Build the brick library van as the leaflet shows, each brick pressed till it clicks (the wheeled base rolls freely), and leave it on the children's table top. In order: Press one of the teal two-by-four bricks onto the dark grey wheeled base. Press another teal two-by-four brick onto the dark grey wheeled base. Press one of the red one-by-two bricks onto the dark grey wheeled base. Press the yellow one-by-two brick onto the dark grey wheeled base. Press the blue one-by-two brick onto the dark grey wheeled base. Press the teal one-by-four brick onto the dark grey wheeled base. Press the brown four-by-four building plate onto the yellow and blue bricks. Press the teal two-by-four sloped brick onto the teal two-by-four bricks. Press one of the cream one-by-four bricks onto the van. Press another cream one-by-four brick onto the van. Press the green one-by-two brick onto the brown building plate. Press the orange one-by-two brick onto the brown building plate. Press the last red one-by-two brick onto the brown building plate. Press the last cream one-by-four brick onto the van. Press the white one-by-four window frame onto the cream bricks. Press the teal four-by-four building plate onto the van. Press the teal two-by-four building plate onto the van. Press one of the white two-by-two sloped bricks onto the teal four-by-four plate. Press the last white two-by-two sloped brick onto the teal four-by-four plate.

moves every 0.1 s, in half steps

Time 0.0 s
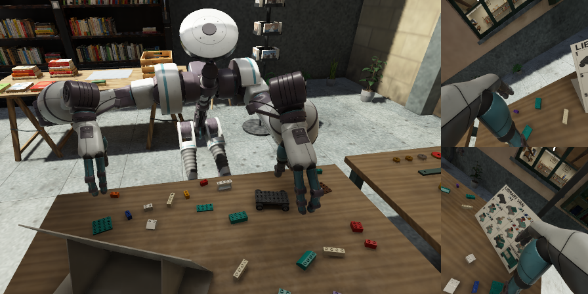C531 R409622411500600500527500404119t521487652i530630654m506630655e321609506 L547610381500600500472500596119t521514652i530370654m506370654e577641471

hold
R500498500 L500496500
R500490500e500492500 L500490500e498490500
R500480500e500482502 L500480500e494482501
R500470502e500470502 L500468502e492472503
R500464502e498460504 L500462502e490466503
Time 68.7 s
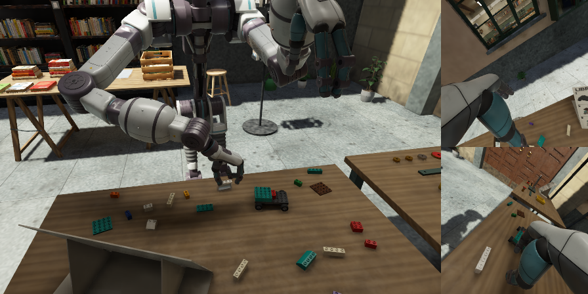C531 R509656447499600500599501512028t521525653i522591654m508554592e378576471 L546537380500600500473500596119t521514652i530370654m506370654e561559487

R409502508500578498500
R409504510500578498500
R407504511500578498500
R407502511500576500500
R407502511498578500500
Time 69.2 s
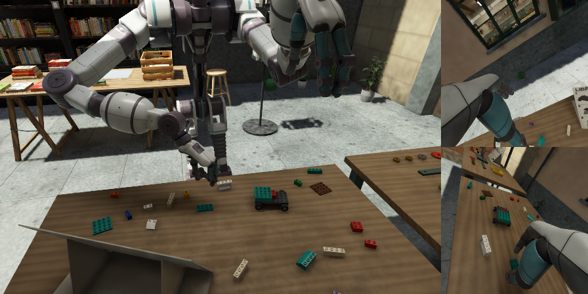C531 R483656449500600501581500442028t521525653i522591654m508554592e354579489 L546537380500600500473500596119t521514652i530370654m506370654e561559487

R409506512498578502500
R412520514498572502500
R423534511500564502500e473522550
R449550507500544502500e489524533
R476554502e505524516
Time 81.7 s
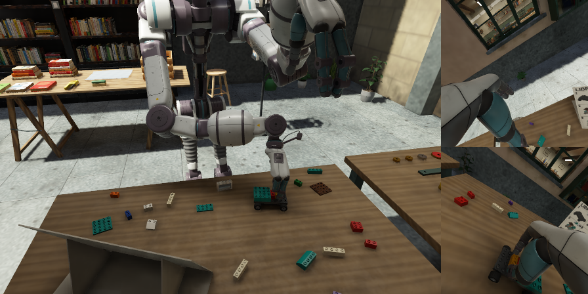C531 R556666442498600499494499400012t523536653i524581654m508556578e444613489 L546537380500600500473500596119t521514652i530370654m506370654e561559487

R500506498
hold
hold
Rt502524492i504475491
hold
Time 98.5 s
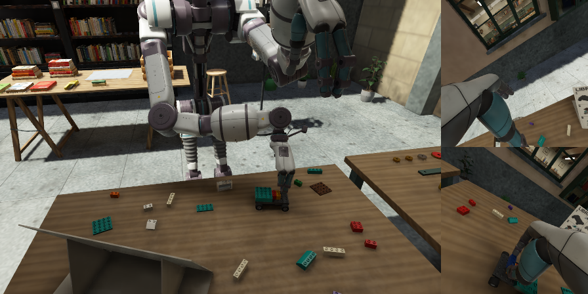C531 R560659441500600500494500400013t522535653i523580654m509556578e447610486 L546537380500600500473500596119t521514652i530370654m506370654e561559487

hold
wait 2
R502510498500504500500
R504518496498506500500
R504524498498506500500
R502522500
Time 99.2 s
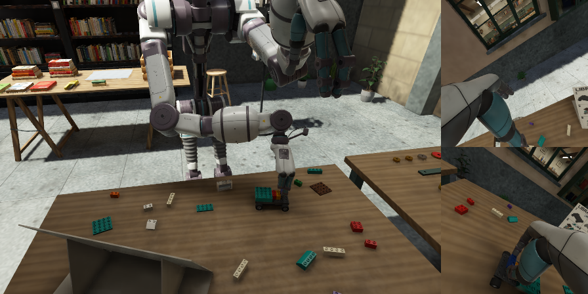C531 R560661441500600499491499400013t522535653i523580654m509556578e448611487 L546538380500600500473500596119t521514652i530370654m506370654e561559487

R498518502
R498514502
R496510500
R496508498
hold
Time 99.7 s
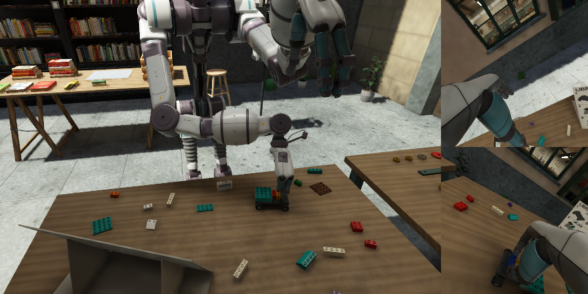C531 R560665441500600499490499400013t522535653i523580654m509556578e448612488 L546537380500600500473500596119t521514652i530370654m506370654e561559487

R500502500t503524493i504477492
hold
hold
R500504500
R500506500
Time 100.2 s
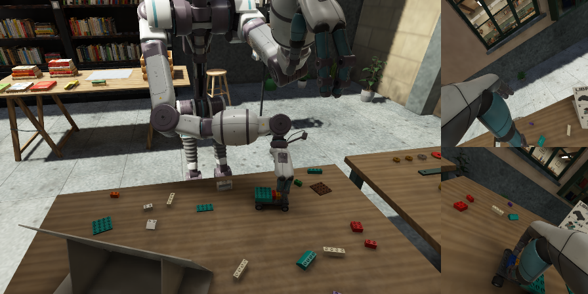C531 R560665441500600499490499400013t522535653i523580654m509556578e448612488 L546537380500600500473500596119t521514652i530370654m506370654e561559487

R498506502
hold
R500508504
R501508506
R502508502
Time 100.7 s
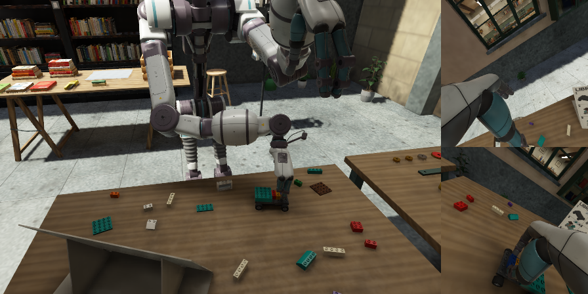C531 R560665441501600499490499400012t522536653i523581654m509556578e448613489 L546538380500600500473500596119t521514652i530370654m506370654e561559487

R500508498t503524493i504475492
hold
hold
hold
hold
hold
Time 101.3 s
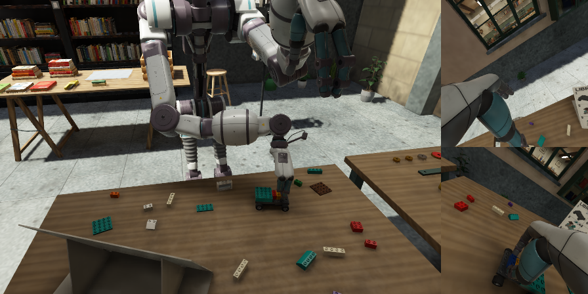C531 R560665441501600499490499400012t522535653i523581654m509556578e448613489 L546537381500600500473500596119t521514652i530370654m506370654e561559487

R498504500
R498500502e499494494
R498498502
R500494502
R500492500
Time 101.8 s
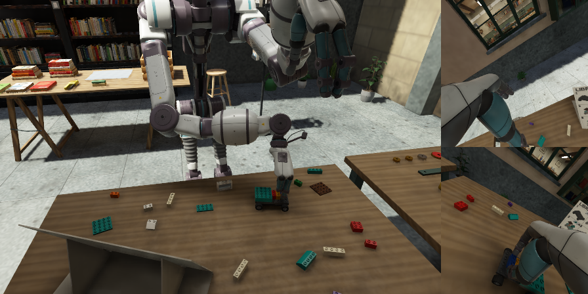C531 R560665442500600499490499400013t522535653i523581655m509556578e447612488 L546537380500600500473500596119t521514652i530370654m506370654e561559487

R500490500t503523493i503477492
hold
hold
hold
hold
hold
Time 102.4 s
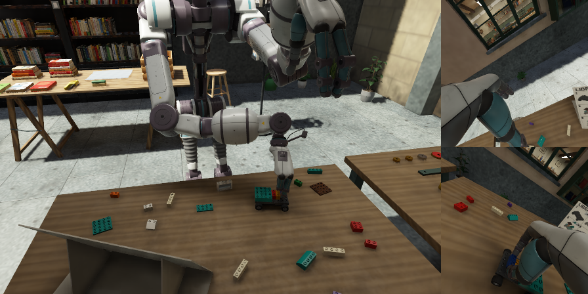C531 R560664442500600499490499400013t522535653i523581654m509556578e447612487 L546537380500600500473500596119t521514652i530370654m506370654e561559487

hold
R500500500
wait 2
R500504498
R500508496500498502500
hold
R500504500
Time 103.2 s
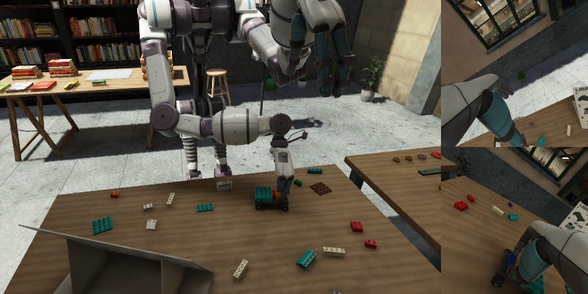C531 R560665441499600499491499400013t522535653i523581654m509556578e448611487 L546537380500600500473500596119t521514652i530370654m506370654e561559487

R500504502
R498506502
R498506502
R500504504
R499504506
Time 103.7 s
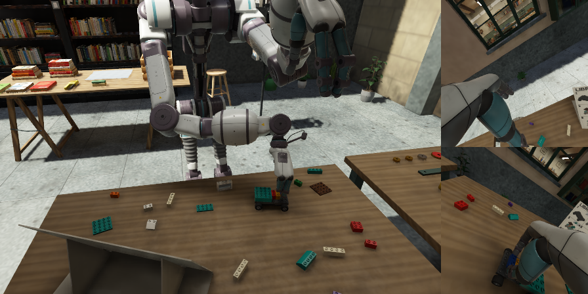C531 R560665442500600499491499400013t522535653i523581654m509556578e448612488 L546537380500600500473500596119t521514652i530370654m506370654e561559487

hold
R498502500
R498502496
R500502498
hold
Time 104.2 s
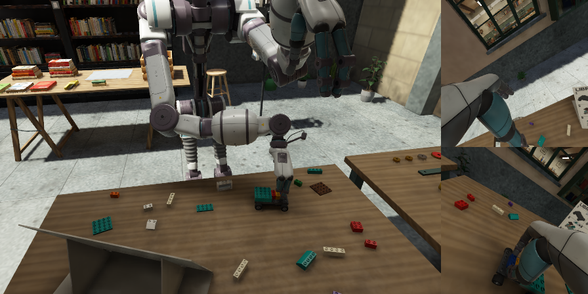C531 R559666442499600499491499400013t522535653i523581654m509556578e447612488 L546537381500600500473500596119t521514652i530370654m506370654e561559487

R502504500t503524493i504476492
hold
hold
hold
R498506500
R500508500
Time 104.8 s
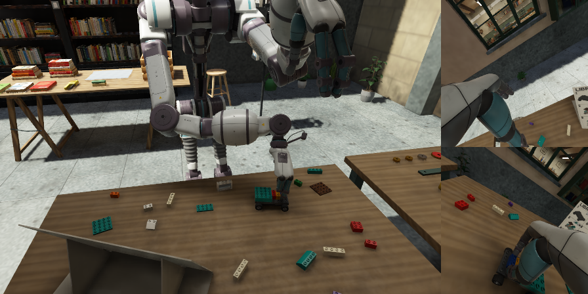C531 R560666442500600499491499400013t522535653i523581654m509556578e448612488 L546537380500600500473500596119t521514652i530370654m506370654e561559487

R500510500
R500510498
R500510498
R498510498
hold
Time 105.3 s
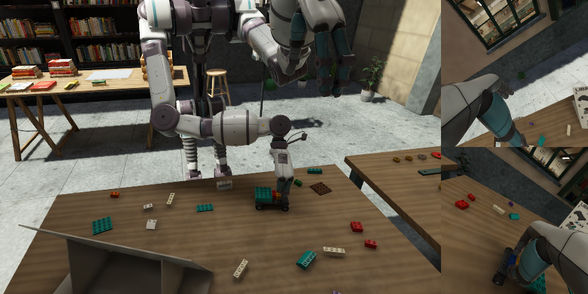C531 R560666442500600499491499400013t522535653i523580654m509556578e448612488 L546537381500600500473500596119t521514652i530370654m506370654e561559487

hold
hold
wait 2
Lm500501500
Li497500500m500518500
Li495500500m500549485
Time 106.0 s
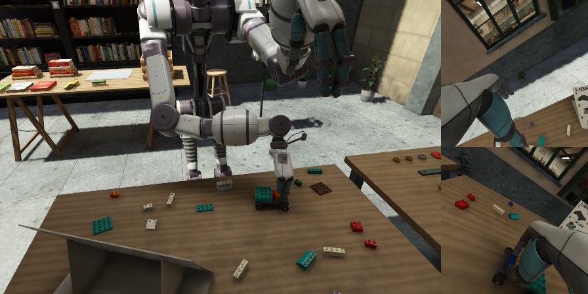C531 R560666442500600499491499400013t522535653i523580654m509556578e448612488 L546537381500600500473500596119t521514652i530370654m506371654e561559487

Li493500499m502566457
Li494500499m503553443
Lm503525457
hold
Lm500501494
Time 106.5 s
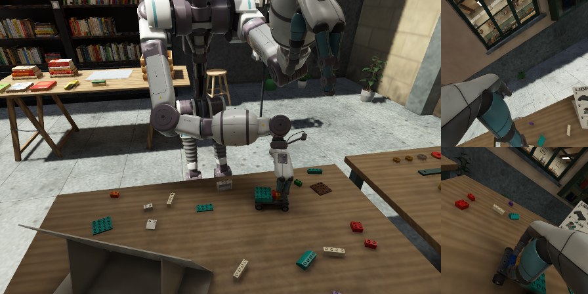C531 R560666442500600499491499400013t522535653i523580654m509556578e448612488 L546537381500600500473500596085t522514652i521371653m509446595e561559487

hold
Rt502522494i503479494
R498508498t501510498i501490498 Lm500500499
R498504500t500499500i500500501
R498502500i500501500
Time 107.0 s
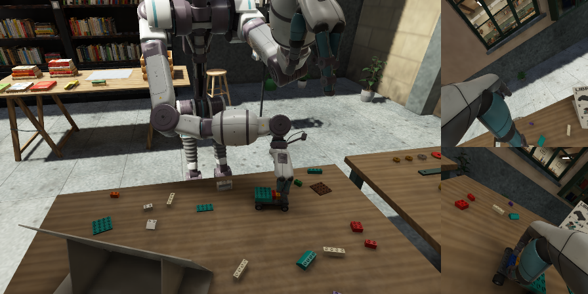C531 R560666442500600499491499400015t522533653i523582655m509556578e448612488 L546537381500600500473500596085t521514652i521371653m509445593e561559487

R498502500
R500500500t500499500i500500499
R500496500t500499500i500501500
R500484500t500494500i499506500m500499502 L505510511500504500500e519510510
R500466500t500492500i499508500m500499507 L514526523500512500500t500499500i500505501e546524522
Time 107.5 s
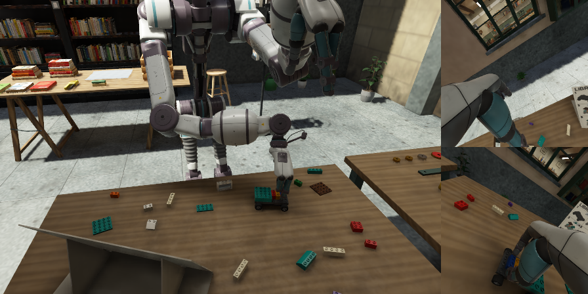C531 R559664441500600499491499400021t522529653i522586655m509555580e448612488 L547538382500600500474500597085t522514652i521371653m509445593e562559488

R480448494500492500500t500495500i499506500m500498509 L532552547500522500500t500496501i500511502e592542549
R449438487500480500500i500502500m500499509 L544576568500534500500t500493502i500513502e626554574
R410444476500468500500m500500507e375474458 L554592587502540502500t500491501i500513501e624572592
R384462471502458500500m500501505e343470461 L551598595502544504500t500489500i500511500e598586595
R366474468504452500500e326462470 L549600595502546504500t500489500i500504500e575592599
